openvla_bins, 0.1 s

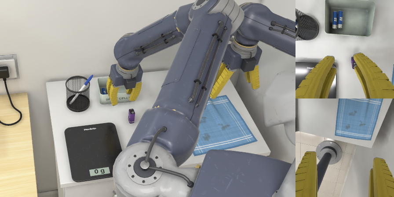R 239 -25 1292, -9 72 69, 92 -20 33, 110. L -86 -3 1501, -15 59 80, 92 -21 33, 42. Camera 1135, 9 -72 -69

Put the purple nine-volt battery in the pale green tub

128 128 128 128 128 128 255 132 128 129 128 129 129 95
